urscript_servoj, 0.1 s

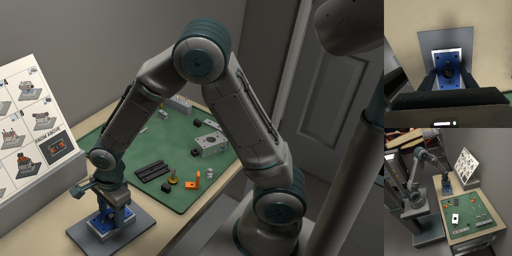R joints -26 27 -1 126 2 27 -58, 424 168 58, 0 0 -100, 99 -15 0, 62. Torso joints 504. Base. Camera -101 662 922, 41 -67 -62, -81 -58 8
servoj([-0.4490, 0.4737, -0.0221, 2.1932, 0.0295, 0.4740, -1.0155])
rq_move(112)
set_torso([0.504])
set_base([0.000, 0.000, 0.0000])

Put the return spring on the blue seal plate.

servoj([-0.4432, 0.4124, -0.0291, 2.1995, 0.0299, 0.5288, -1.0015])
set_base([0.000, 0.000, -0.0002])
